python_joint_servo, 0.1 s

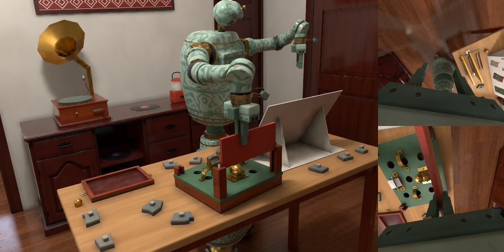R joints 79 64 -56 38 110 -117 -58, 456 -677 213, 0 0 -100, 92 -38 0, 10. L joints 94 69 -68 120 151 -137 -54, 390 322 323, 0 0 -100, 37 -93 0, 62. Torso joints 338. Base. Camera 835 -1567 555, -52 81 -29, 85 52 -6
right.servo_j([1.380, 1.123, -0.969, 0.671, 1.916, -2.037, -1.006])
right.gripper.move(0.010)
left.servo_j([1.645, 1.199, -1.189, 2.100, 2.635, -2.388, -0.934])
left.gripper.move(0.062)
torso.move(0.338)
base.move(0.000, 0.000, 0.000)

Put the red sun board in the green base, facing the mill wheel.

right.servo_j([1.336, 1.109, -0.964, 0.647, 1.895, -1.971, -1.052])
right.gripper.move(0.000)
